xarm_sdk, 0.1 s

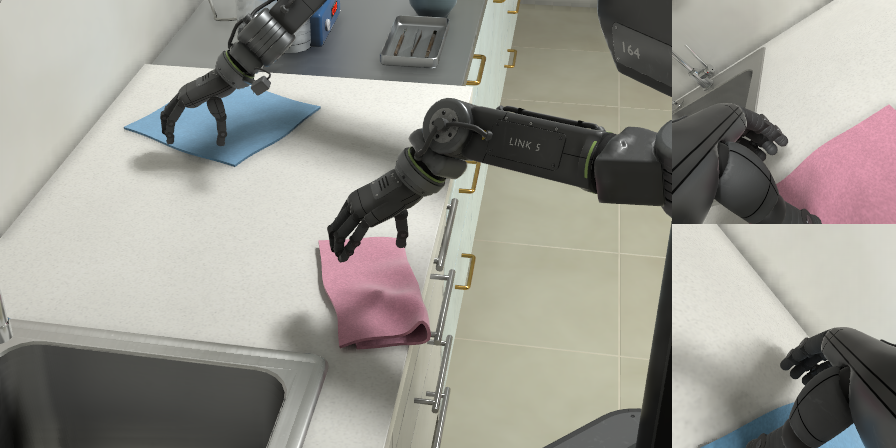R 573 -542 38, 14 -7 -99, 88 -45 16, 66, tips 12 0 105, 18 79 105, 4 79 105, -10 79 102, -23 79 90. L 555 -75 87, -2 -12 -99, -91 41 -3, 66, tips 12 0 105, 18 -79 105, 3 -79 105, -10 -79 102, -24 -80 90. Camera 1226 912 886, -45 -71 -54, -84 55 -2
right.set_servo_cartesian([573.3, -542.4, 37.7, 170.8, -0.1, 62.9])
right.set_gripper_position(699)
right.move_thumb(12.4, -0.3, 104.6)
right.move_index(17.7, 78.6, 105.0)
right.move_middle(3.6, 78.6, 105.2)
right.move_ring(-10.2, 79.0, 102.0)
right.move_little(-23.1, 79.2, 90.1)
left.set_servo_cartesian([555.0, -74.7, 87.0, -178.0, -6.9, -114.5])
left.set_gripper_position(695)
left.move_thumb(12.2, -0.2, 104.7)
left.move_index(17.8, -78.6, 105.3)
left.move_middle(3.3, -78.8, 105.0)
left.move_ring(-10.3, -79.2, 102.2)
left.move_little(-23.7, -79.9, 89.9)

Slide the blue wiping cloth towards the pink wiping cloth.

right.set_servo_cartesian([573.6, -540.7, 38.3, 170.8, -0.1, 62.9])
right.set_gripper_position(700)
right.move_thumb(12.5, 0.5, 104.5)
right.move_index(17.7, 78.8, 104.9)
right.move_middle(3.7, 78.7, 105.2)
right.move_ring(-10.2, 78.8, 101.7)
right.move_little(-23.3, 80.3, 89.7)
left.set_servo_cartesian([555.4, -73.6, 87.1, -178.0, -6.9, -114.5])
left.move_thumb(12.3, -0.3, 104.7)
left.move_index(17.8, -78.8, 105.2)
left.move_middle(3.4, -79.0, 105.0)
left.move_ring(-10.3, -79.4, 102.1)
left.move_little(-23.7, -80.1, 89.9)
